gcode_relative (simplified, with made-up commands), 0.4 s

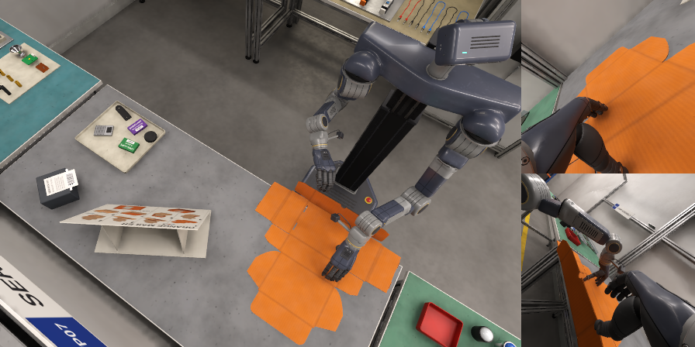R 367 -119 119, 52 24 -82, 50 69 52, 50, tips 15 14 125, 21 79 126, 4 80 125, -12 80 122, -27 82 109. L 582 64 15, 4 0 -100, -100 0 -4, 96, tips 15 14 122, 21 -106 124, 4 -106 125, -13 -107 122, -28 -104 102. Base. Camera 925 -118 1183, -39 -19 -90, -55 84 5

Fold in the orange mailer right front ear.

T1 G91 G1 X-9.2 Y-7.5 Z-4.2 A0.7 B-6.7 C2.9 S49.9
T2 G91 G1 X0.0 Y0.0 Z0.0 A0.0 B0.0 C0.0 S90.4
T2 M100 (thumb) 0.0 0.4 -1.0
